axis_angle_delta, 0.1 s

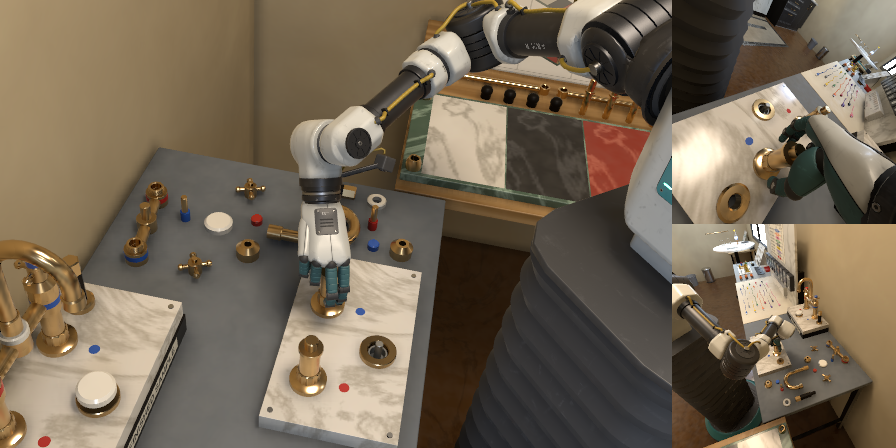R 289 -347 86, 0 0 -100, 31 95 0, 54, tips 15 12 124, 24 81 125, 6 81 125, -10 41 66, -21 39 60. Base. Camera 701 304 938, -39 -62 -69, -88 46 8

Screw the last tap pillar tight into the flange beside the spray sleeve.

position: 0.0 0.1 0.0; rotation: 0.00 0.00 1.00 21.0; gripper: 5.5; thumb: 0.0 0.0 0.0; index: 0.0 0.1 0.0; middle: 0.0 0.0 0.0; ring: 0.0 0.0 -0.1; little: -0.1 0.0 -0.1
base: 0.0 0.0 0.0
